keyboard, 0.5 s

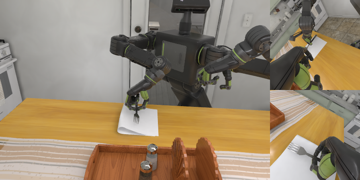R 17 468 761, 1 97 -26, -100 1 0, 0, tips 18 37 107, 19 55 108, 7 44 66, -10 41 59, -21 40 53. L 294 323 696, 0 100 0, 91 0 -41, 28, tips 16 -17 106, 16 -78 108, 6 -43 74, -10 -40 66, -22 -39 60. Camera 514, 1 44 90, 100 -3 0

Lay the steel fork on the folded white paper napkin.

R> d18 f32 s4 e2 L> x1
